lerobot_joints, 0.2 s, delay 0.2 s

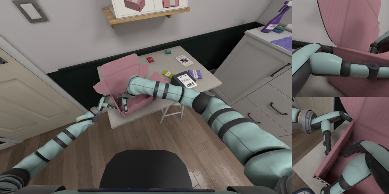R joints 70 15 -64 83 90 -77 73, 409 138 805, -57 18 -80, 73 56 -39, 80, tips 13 -8 102, 17 80 106, 3 89 105. L joints 8 46 -28 99 12 18 74, 479 191 791, 36 -87 -33, -88 -20 -43, 75, tips 72 17 80, 16 -72 106, 3 -69 105. Torso joints 206. Base. Head 0 47. Camera 159 2 1314, 55 0 -84, 0 -100 0
{"right_j1.pos": 69.6, "right_j2.pos": 15.5, "right_j3.pos": -64.0, "right_j4.pos": 83.4, "right_j5.pos": 89.9, "right_j6.pos": -77.3, "right_j7.pos": 73.1, "right_grip.pos": 99, "right_thumb_x.pos": 13.1, "right_thumb_y.pos": -7.5, "right_thumb_z.pos": 101.7, "right_index_x.pos": 17.5, "right_index_y.pos": 80.3, "right_index_z.pos": 106.3, "right_middle_x.pos": 3.3, "right_middle_y.pos": 89.4, "right_middle_z.pos": 105.3, "left_j1.pos": 7.5, "left_j2.pos": 45.7, "left_j3.pos": -27.8, "left_j4.pos": 99.2, "left_j5.pos": 12.3, "left_j6.pos": 17.9, "left_j7.pos": 73.9, "left_grip.pos": 93, "left_thumb_x.pos": 71.6, "left_thumb_y.pos": 16.8, "left_thumb_z.pos": 80.4, "left_index_x.pos": 16.2, "left_index_y.pos": -72.3, "left_index_z.pos": 106.0, "left_middle_x.pos": 3.5, "left_middle_y.pos": -68.7, "left_middle_z.pos": 104.7, "t1.pos": 205.7, "forward.pos": 0.0, "left.pos": 0.0, "turn_left.pos": 0.0, "pan.pos": 0.1, "tilt.pos": 47.0}

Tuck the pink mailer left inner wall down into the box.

{"right_j1.pos": 69.7, "right_j2.pos": 14.2, "right_j3.pos": -63.8, "right_j4.pos": 80.3, "right_j5.pos": 93.3, "right_j6.pos": -78.0, "right_j7.pos": 69.4, "right_grip.pos": 83, "right_thumb_x.pos": 9.5, "right_thumb_y.pos": -5.3, "right_thumb_z.pos": 101.8, "right_index_x.pos": 21.5, "right_index_y.pos": 80.2, "right_index_z.pos": 106.5, "right_middle_x.pos": 3.4, "right_middle_y.pos": 89.2, "right_middle_z.pos": 105.4, "left_j1.pos": 7.5, "left_j2.pos": 45.4, "left_j3.pos": -27.6, "left_j4.pos": 99.4, "left_j5.pos": 12.4, "left_j6.pos": 17.2, "left_j7.pos": 73.9, "left_grip.pos": 89, "left_thumb_x.pos": 71.5, "left_thumb_y.pos": 15.1, "left_thumb_z.pos": 81.5, "left_index_x.pos": 17.0, "left_index_y.pos": -70.0, "left_index_z.pos": 105.8, "left_middle_x.pos": 3.4, "left_middle_y.pos": -68.5, "left_middle_z.pos": 104.7, "t1.pos": 205.7, "forward.pos": 0.0, "left.pos": 0.0, "turn_left.pos": 0.0, "pan.pos": 0.3, "tilt.pos": 47.0}
